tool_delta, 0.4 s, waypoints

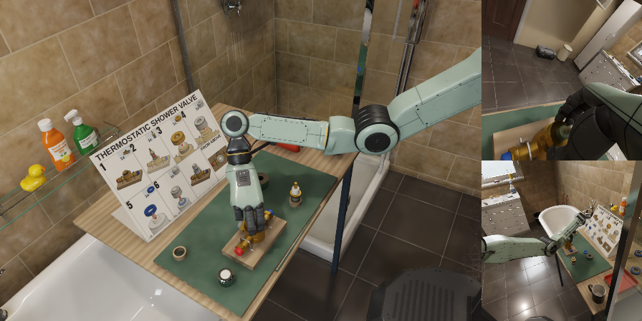R -31 770 652, -1 100 0, 10 0 -99, 41, tips 20 25 149, 31 85 150, 8 86 149, -14 52 67. Camera 1691, -6 65 76, 100 9 0

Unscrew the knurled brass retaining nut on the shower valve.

R500500498500501481485t500518496i499489498m500492498r500500500
